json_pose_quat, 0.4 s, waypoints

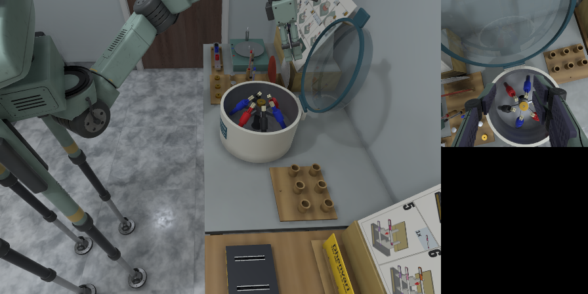R 828 -74 356, 34 -16 -93, -55 -83 -6, 56. Base. Camera 373 -624 732, 25 59 -77, 92 -38 1
{"arm": {"position": [0.828, -0.074, 0.356], "rotation": [0.028, 0.938, -0.288, 0.190], "gripper": 0.056}, "base": [0.000, 0.000, 0.000]}

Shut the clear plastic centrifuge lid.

{"arm": {"position": [0.927, -0.115, 0.480], "rotation": [0.066, 0.900, -0.159, 0.401], "gripper": 0.066}}
